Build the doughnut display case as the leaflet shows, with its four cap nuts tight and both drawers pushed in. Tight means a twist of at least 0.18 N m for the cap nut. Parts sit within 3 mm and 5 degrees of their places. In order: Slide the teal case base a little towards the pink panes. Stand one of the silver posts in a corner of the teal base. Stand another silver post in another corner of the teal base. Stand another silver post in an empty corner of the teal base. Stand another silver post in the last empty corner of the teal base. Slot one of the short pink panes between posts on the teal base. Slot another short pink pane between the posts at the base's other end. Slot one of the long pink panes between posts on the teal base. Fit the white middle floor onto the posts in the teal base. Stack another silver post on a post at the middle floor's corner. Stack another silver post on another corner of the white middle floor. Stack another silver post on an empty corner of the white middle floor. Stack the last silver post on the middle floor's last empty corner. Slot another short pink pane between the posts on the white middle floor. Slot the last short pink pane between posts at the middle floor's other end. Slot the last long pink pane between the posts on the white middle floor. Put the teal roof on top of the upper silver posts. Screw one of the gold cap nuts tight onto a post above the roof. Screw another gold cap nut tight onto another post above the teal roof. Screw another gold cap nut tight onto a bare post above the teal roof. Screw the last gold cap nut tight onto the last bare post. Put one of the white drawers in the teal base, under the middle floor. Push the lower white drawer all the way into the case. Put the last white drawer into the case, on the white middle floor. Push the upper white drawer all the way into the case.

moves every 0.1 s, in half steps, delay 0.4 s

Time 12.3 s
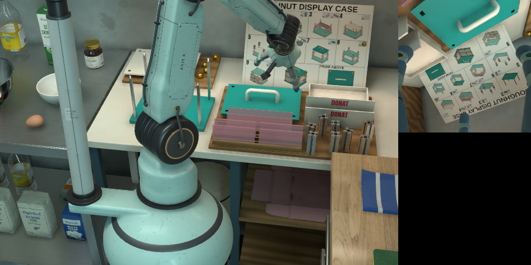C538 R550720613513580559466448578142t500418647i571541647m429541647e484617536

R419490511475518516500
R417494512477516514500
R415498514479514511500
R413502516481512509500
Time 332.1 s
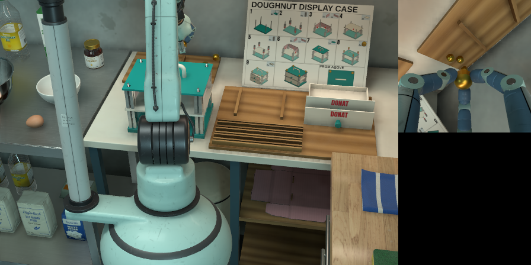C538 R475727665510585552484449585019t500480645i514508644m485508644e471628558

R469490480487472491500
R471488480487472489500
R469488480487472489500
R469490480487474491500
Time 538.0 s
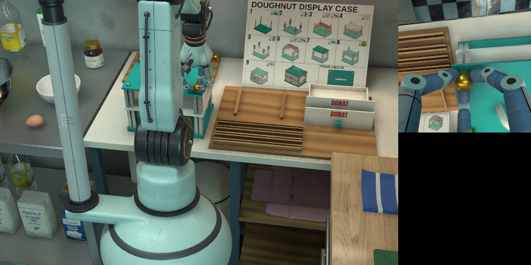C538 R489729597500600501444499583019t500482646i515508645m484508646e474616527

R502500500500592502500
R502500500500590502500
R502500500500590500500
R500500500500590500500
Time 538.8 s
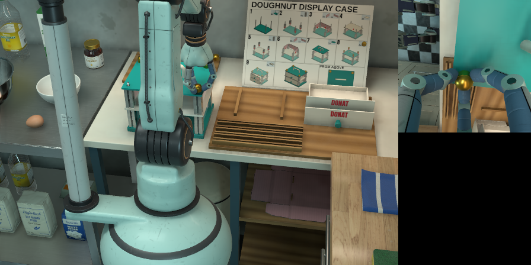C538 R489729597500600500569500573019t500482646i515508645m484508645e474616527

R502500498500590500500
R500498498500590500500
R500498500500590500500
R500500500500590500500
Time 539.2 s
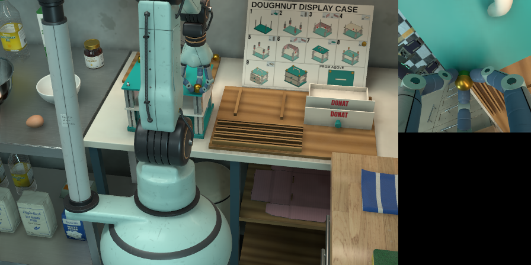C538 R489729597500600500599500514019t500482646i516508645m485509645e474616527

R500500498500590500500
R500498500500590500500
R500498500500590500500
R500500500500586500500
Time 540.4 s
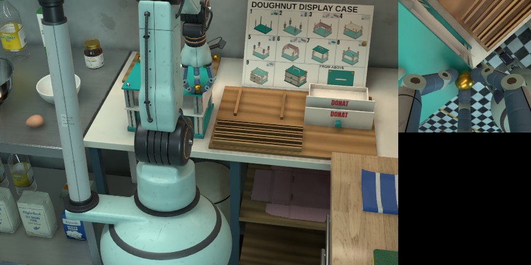C538 R489729596500600500504500400019t500482646i516508645m485509645e474616527

Rt500499500i501500500m500501500
Rt500497500i503501500m498502500
Rt500495500i504502500m496502500
Rt500493500i506504500m493504500
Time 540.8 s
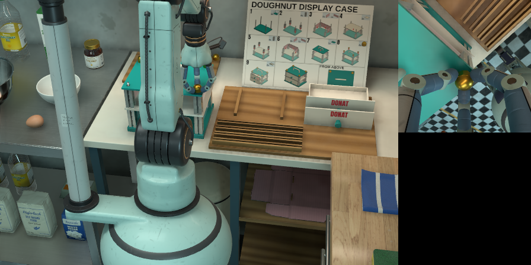C538 R489729596500600500505500400022t500480646i517509645m484509646e474616527

Rt500495501i505504501
hold
R500502500500498500500
R500502500500480500500
R500500500500456500500
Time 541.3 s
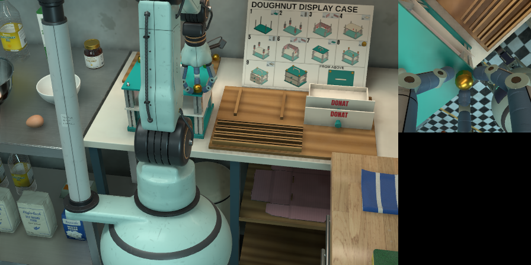C538 R489729596501600500505500400035t500474646i522512645m478513646e474616527

R500500500500428500500
R500500500498408500500
R500500500498398500500
R500500500500398500500
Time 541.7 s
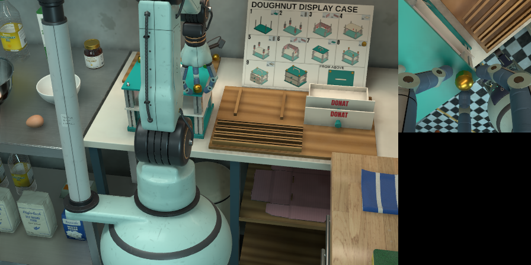C538 R489729597501600500521500402038t500473647i523513646m476514646e474616527

R500500500500398502500
R500498498500398502500
R500500500500398500500
R500500500500398500500
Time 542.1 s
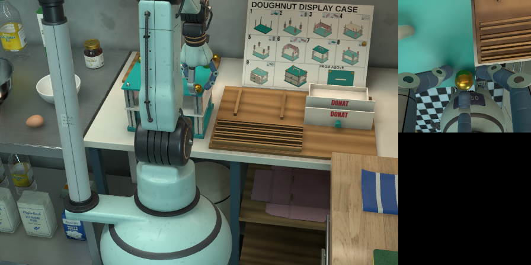C538 R489729597501600500580499440038t500473647i523513646m476514646e474616527

R500500500500396500500
R500500500500398500500
R500502500500398500500
R500502500500398500500
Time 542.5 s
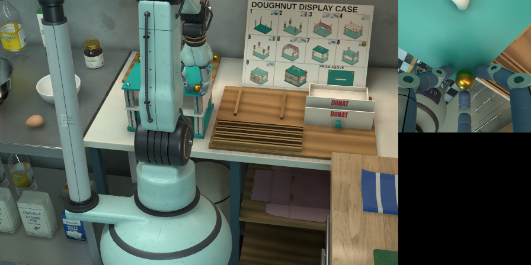C538 R489729596500600500599500513038t500473647i523513646m476514646e474616527

R500500500500398500500
R500498500500398500500
R500500500500396500500
R500500500500396500500
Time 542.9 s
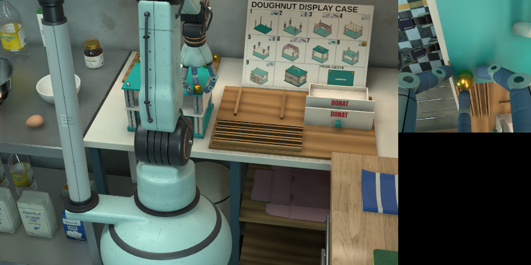C538 R489729596500600501563499578038t500473647i523513646m476514646e474616527

R500500500500398500500
R500500500500396500500
R500500500500398500500
R500500500500398500500
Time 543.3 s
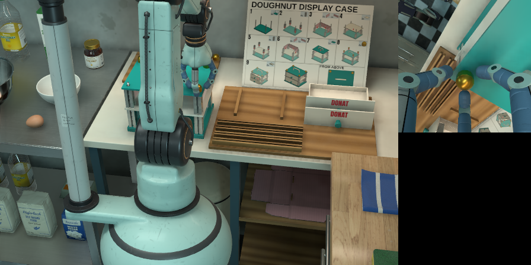C538 R489729596500600501491499600038t500473647i523513646m476514646e474616527

R500500500500398498500
R500500500500398498500
R500500500500398500500
R500500500500398500500
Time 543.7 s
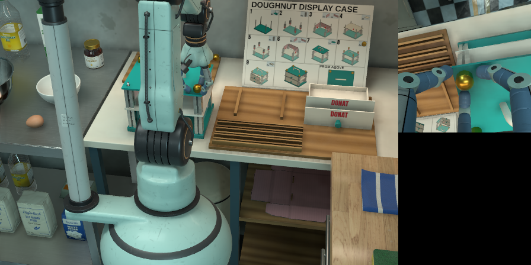C538 R489729596499600500424499565038t500473647i523513646m476514646e474616527

R502500500500398500500
R500500500500398500500
R500500500500398500500
R500500500500400500500
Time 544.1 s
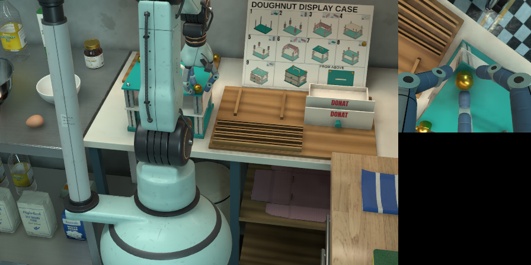C538 R489729596499600500400499494038t500473647i523513646m476514646e474616527

R500500500500418500500
R500500500500440500500
R500500500500470500500
hold
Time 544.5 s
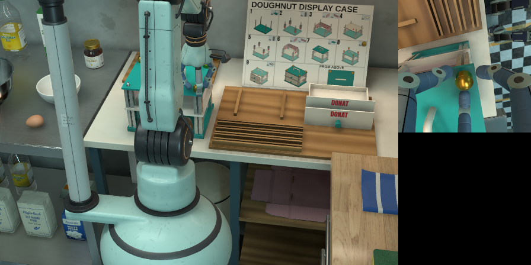C538 R489729596499600499431499427038t500473647i523513646m476514646e474616527

hold
hold
hold
hold
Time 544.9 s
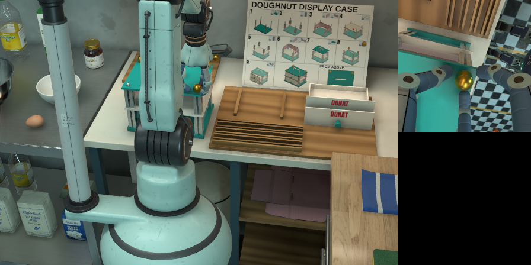C538 R489729596500600499454499411038t500473647i523513646m476514646e474616527

hold
R500502500
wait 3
R500498500t500502500i499499500m502499500
Rt500506498i494497498m506496498
R500498500t500510500i492496501m508496501
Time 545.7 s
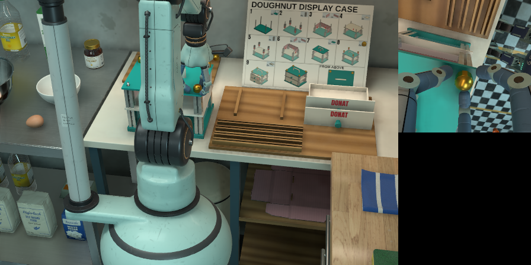C538 R489729596500600499454499411038t500473647i523513646m476514646e474616528

Rt500511500i491495501m509495501
Rt500502501i499500501m501500501
Rt500502498i497498497m504498497
Rt500507495i491495493m510494493
Rt500510494i488493492m513492492
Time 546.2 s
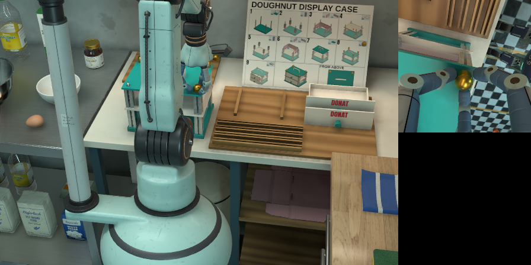C538 R489729597500600499454499411023t500481647i517510647m483510647e474616527

Ri490494494m512493493
Rt500507496i493496496m509495495
Rt500505498i495497498m506497497
hold
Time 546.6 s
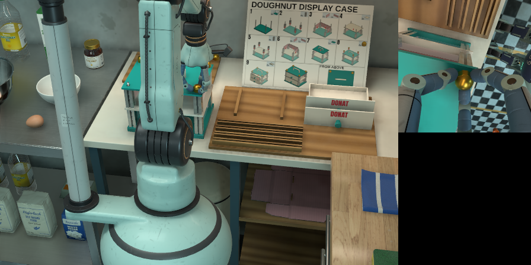C538 R489729596500600499454499411020t500481645i515509644m484509645e474616527

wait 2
R502498500500518500500
R500498500500540500500
R500498500500562500500
R500498500500580500500t500506497m506495497
R500498500500588500500i493497496m507495496
R500498500500590500500t500508496i492496495m508494495
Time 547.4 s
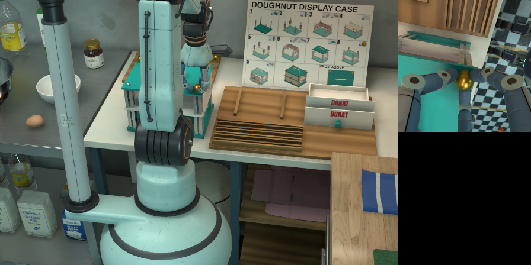C538 R489729597500600499442499419021t500481645i516509645m484510645e474616527

R500498500500592500500t500509496i490495495m510493495
R500498500500590500500i489494494m510492494
R500498500500590500500t500509496
R500498500500590500500
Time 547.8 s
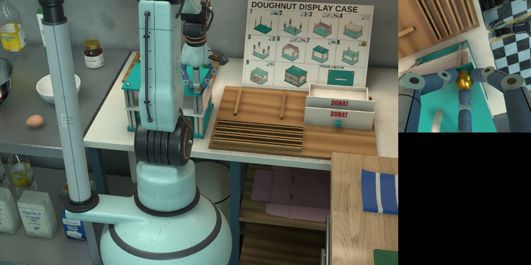C538 R489729597499600500405499469020t500481645i516509645m484510645e474616527

R500498502500592500500
R500498502500590500500
R502498500500590500500
R502498500500590500500
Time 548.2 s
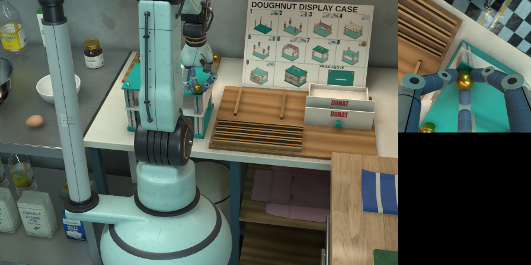C538 R489729597499600500406499535020t500482645i516508645m485509645e474616527

R502498502500592500500
R502498502500590500500
R502498502500592500500
R502498502500590500500
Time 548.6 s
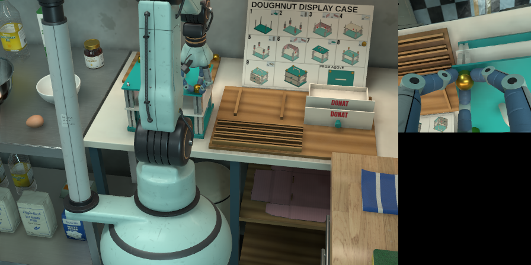C538 R489729597500600501450499586020t500482645i516508645m485509645e474616527

R502500500500590500500m508493495
R502500500500592500500
R502498500500592500500
R502498500500590500500
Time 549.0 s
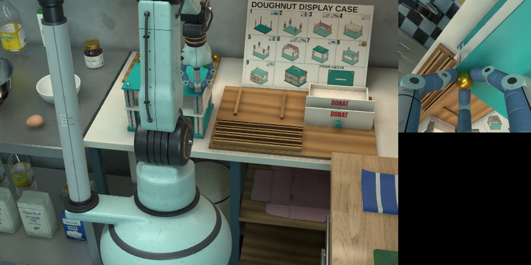C538 R489729597500600500515500599020t500481645i516508645m485508644e474616527

R502500500502590500500
R502500500502592500500
R502498500500592500500t500510495i490496495
R502498500500590500500
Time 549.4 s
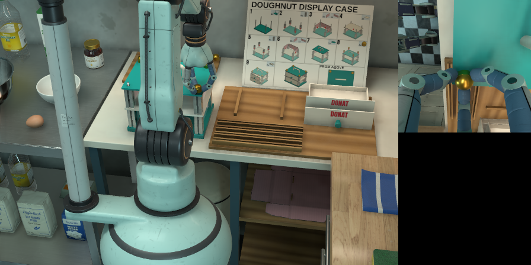C538 R489729597500600500573500568020t500481645i516508644m485508644e474616527

R502500500500592500500
R502500500500590500500
R502498500500592500500
R502498500500592500500
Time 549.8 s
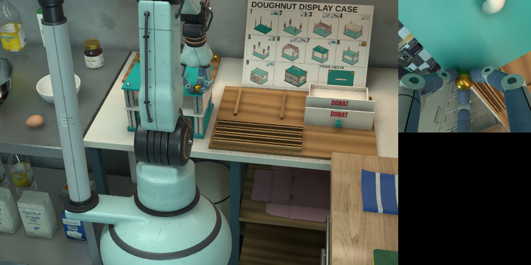C538 R489729597501600500600499507020t500481645i515508644m484507644e474616527

R502500500500592500500
R502500500500590500500
R502498500500590500500i492495496m510495495
R500498500500588500500
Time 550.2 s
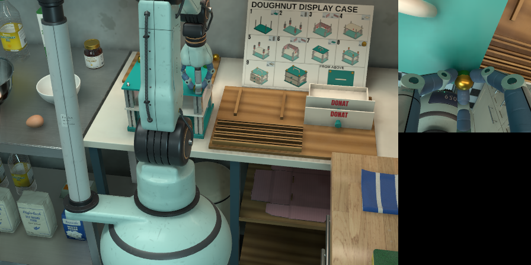C538 R489729597500600500582500442020t500481645i515508644m484507645e474616527

R500500500500572500500
R502500500500552500500
R502498500500528500500t500508496i494495497m507495496
Rt500509496i492494496m509494495
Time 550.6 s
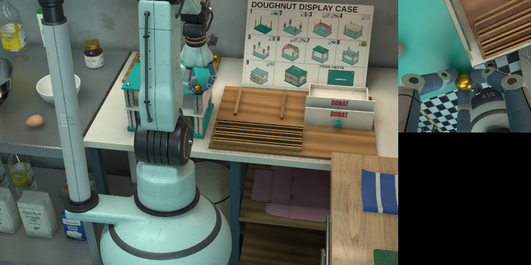C538 R489729597500600500528500404020t500481645i515508644m484508645e474616527

Rt500510496m510494495
hold
Rt500507497i493496497m508495496
Rt500502499i498498499m503498499
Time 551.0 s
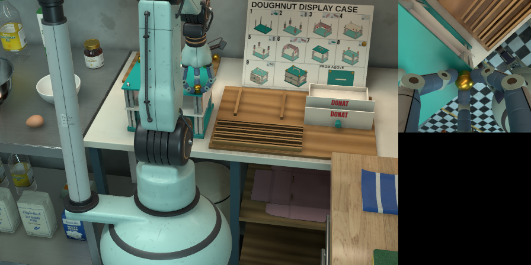C538 R489729597500600500504500400020t500481645i515509645m484509645e474616527

Rt500499500i501500500m499500500
Rt500497500i503501500m497501500
Rt500496500i504502500m497502500
hold
Rm498501500
Rt500498501i503502501m497502501
R500500500500498500500t500497501i503503501m497502501
R500500500500480500500t500497501i503503501
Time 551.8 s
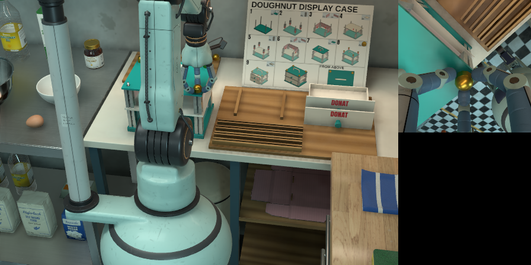C538 R489729597500600500504500400028t500477645i519510645m480511645e474616527

R500500500500456500500i503502501m498502501
R498500500500428500500i502501501
R498500500500408500500t500499500
R500500498500400500500
R502500498500398500500
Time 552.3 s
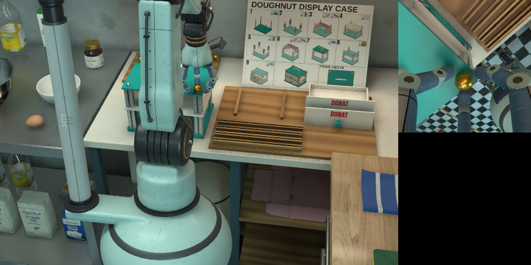C538 R489729597500600500515500401036t500474646i522513646m477512646e474616527

R500500500500400500500
R500500500500398500500
R500500500500398500500
R500500500500398500500
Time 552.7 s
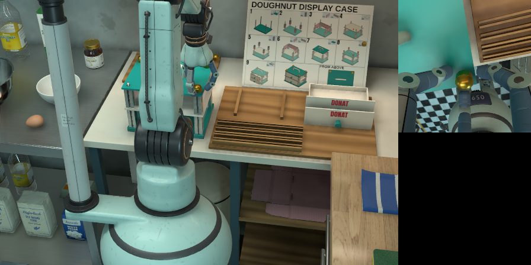C538 R489729596500600500574500433038t500473646i524514647m476514647e474616527

R500500500500398500500
R500500500500398500500
R500500500500398500500
R500502500500396500500
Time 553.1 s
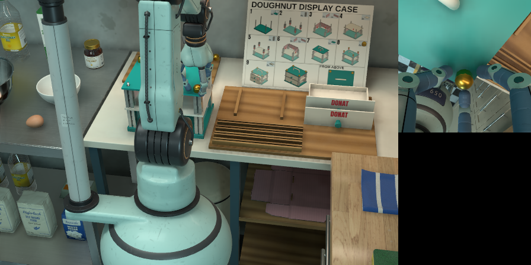C538 R489729596500600500600500502038t500473646i524514647m476514647e474616527

R500500500500398500500
R500500500500398500500
R500500500500396500500
R500500500500398500500
